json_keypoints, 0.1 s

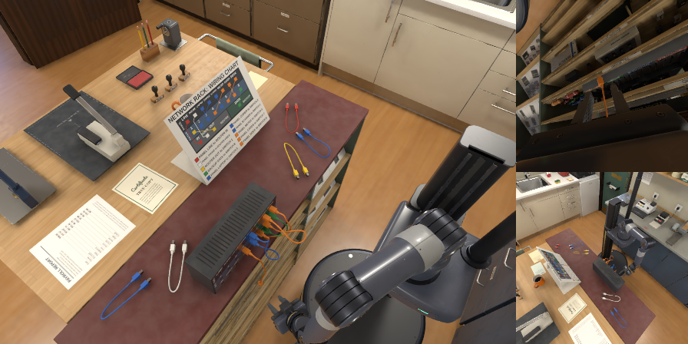R 358 -299 740, -24 -70 -67, 94 -34 2, 34. Base. Camera 673 -162 2005, -48 -33 -82, -57 82 0
{"arm": {"points": [387.1, -214.8, 821.1, 332.6, -289.4, 739.8, 383.3, -308.0, 740.9]}, "base": [0.0, 0.0, 0.000]}

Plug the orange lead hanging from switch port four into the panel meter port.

{"arm": {"points": [387.8, -223.2, 816.4, 329.0, -295.6, 735.7, 381.9, -316.6, 736.0]}, "base": [0.0, -0.2, -0.001]}
